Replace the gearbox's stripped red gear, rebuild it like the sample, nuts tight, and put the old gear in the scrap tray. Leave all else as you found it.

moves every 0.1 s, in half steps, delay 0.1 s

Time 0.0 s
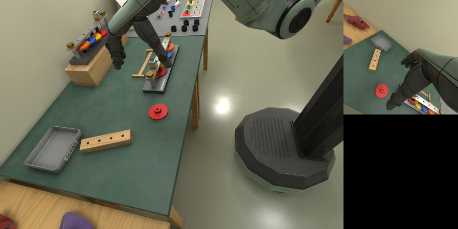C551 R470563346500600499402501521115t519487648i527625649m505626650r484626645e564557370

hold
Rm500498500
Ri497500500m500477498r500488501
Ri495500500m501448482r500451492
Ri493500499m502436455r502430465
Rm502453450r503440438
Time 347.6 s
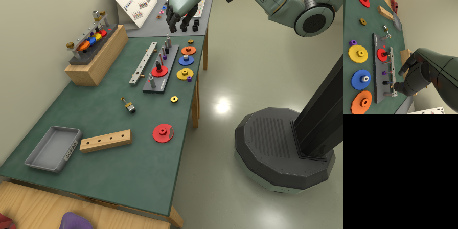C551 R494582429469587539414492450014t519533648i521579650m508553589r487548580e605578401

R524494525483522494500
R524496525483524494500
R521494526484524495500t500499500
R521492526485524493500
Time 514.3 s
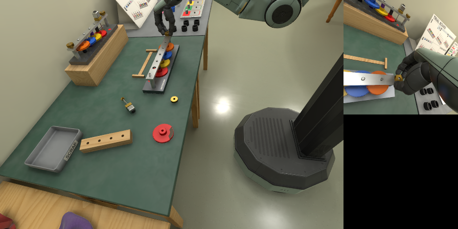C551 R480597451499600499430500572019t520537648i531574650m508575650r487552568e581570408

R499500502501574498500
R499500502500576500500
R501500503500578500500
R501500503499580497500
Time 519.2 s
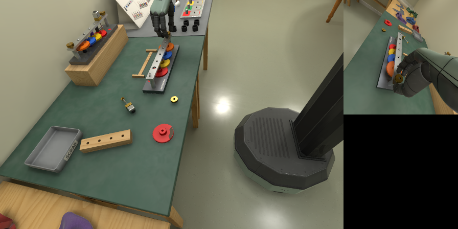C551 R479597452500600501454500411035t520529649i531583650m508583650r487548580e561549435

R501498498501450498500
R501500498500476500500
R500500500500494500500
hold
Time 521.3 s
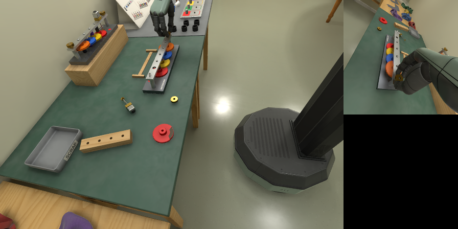C551 R479597452501600500435501424019t519538649i531575650m508576649r487548575e566554432

R498500499501576503500i499493498r500501497
R499500502501576503500
R499500502500574500500r500501497
R497500501500572500500
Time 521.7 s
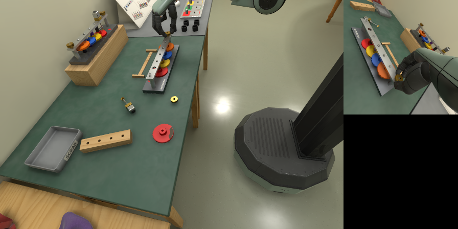C551 R480597452500600500403500474019t519537649i531575650m508575649r487549572e578566422

R497500501502570501500t502512496i498494498r500501497
R500500500502570501500
R500500500500570500500
R498500499500568500500r499502499
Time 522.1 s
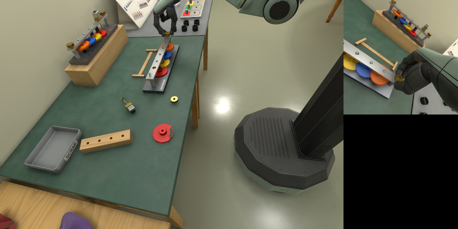C551 R480597452500600499404500529019t520537648i531575650m508575649r487550568e583570413

R500500500501568498500
R500500500501568498500
R500500500501568498500
R500500500500572500500
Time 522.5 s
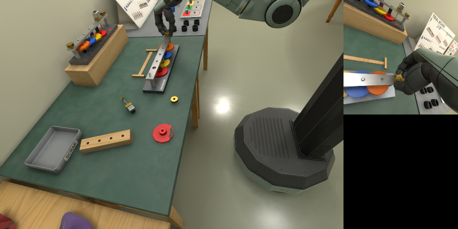C551 R480597451499600499432500573019t520537648i531574650m508575649r486552567e581570408

R499500502500574500500
R499498502501576498500
R500498500499578497500
R500498500499580497500
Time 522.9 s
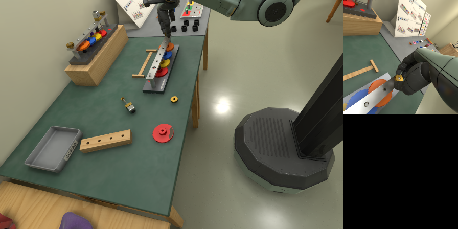C551 R480597451498600499482500598019t520537648i531574649m508574649r486552567e570565405

R502498501501568498500
R502498501501536498500
R502498501498510499500
hold
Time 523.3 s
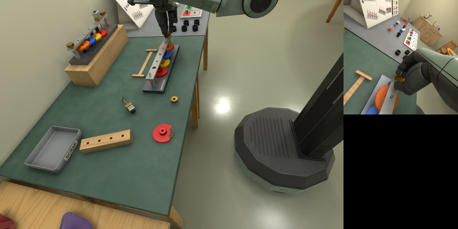C551 R480597451499600501529500596019t520537648i531574649m508574649r486552567e559557405

hold
Rt500508498i500497499m500498499
Rt500501500i500499500m500499500
Rt500499500i500501500m500501500
hold
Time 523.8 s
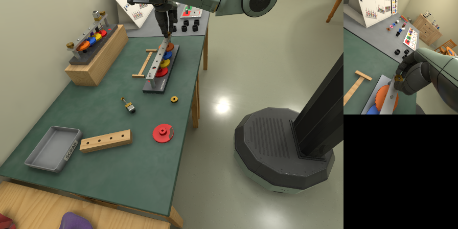C551 R480597451499600500529500596020t520536649i531575650m508575649r486552567e558557406

Rt500500499i500501500m500501500
Rt500500499i500502500m500502500
Rt500497500i500504500m500505500
Rt500494500i500506500m500506500r500498505
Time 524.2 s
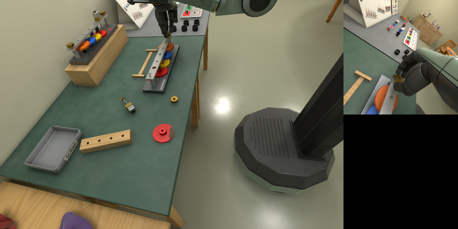C551 R480597451499600500529500596024t520534648i531577650m508577649r486552567e558557406

Rm500505500r500499506
Rt500497500i500503500r501499506
R500500500500488500500r501499506
R498500499500454500500i500501500m500501500r500498505
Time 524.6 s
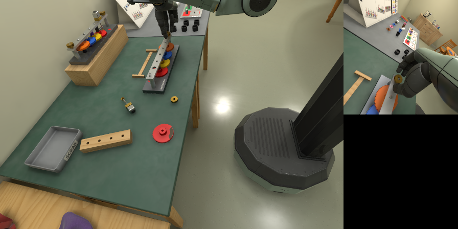C551 R480597451499600500528501596035t520528648i531582650m508582649r486551574e558557406

R500500500500428500500r500498505
R503500499500422500500
R502500501502422501500
R501502503502422501500
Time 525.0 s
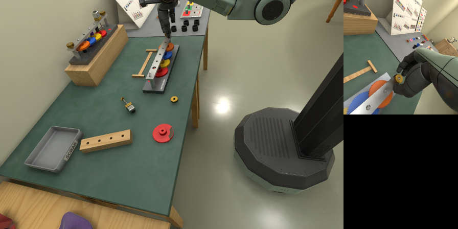C551 R480597451500600499476501597036t520528648i531583650m508583649r487548579e569565405

R500502500500424500500
R500500500499428502500
R500500500499430502500
R500500500499430502500
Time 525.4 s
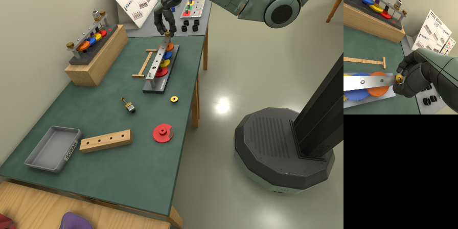C551 R480597452501600500427500568036t520528648i531583650m508583649r487548579e580570408

R502500501499430502500
R502500501499430502500
R499500502499430502500
R501500503498430499500
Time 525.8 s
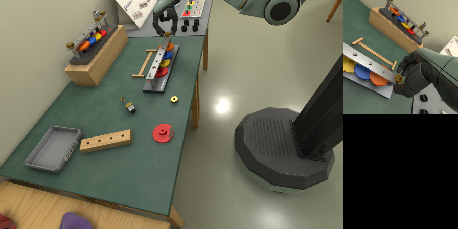C551 R480597452500600500402500521036t520528648i531583650m508583649r487548579e583570413

R501498503498428499500
R499498502497426501500
R499498502497424501500
R502498501498424499500
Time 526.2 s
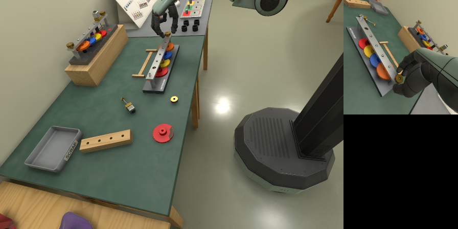C551 R480597452500600501406501466036t520528648i531583650m508583649r487548579e578565422

R500498500498422499500
R499498502498422499500
R499498502498424499500
R500496500498430499500
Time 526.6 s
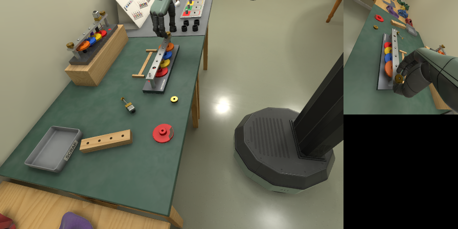C551 R479597452500600501442501419036t520528648i531583650m508583649r487548579e566555432

R500496500500434500500
R500498500500440500500
R501498498500462500500
hold
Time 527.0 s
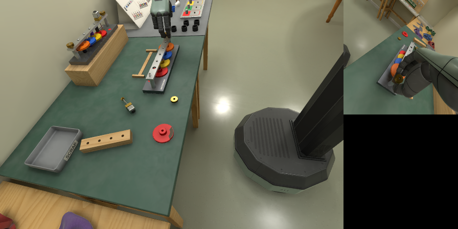C551 R479597452500600500486500401036t520528648i531583650m508583649r487548579e553540437

R500500500
R500500500i500499500
Rt500504500i500496500m500496500
hold
